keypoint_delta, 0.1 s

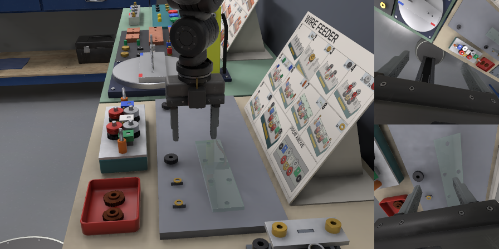R 8 413 742, -1 100 0, 99 1 11, 66. L -175 57 1117, 0 100 0, 38 0 -93, 110. Camera 504, -1 47 88, 100 2 0

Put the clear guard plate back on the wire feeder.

R527516478501500501501499501 L500500501
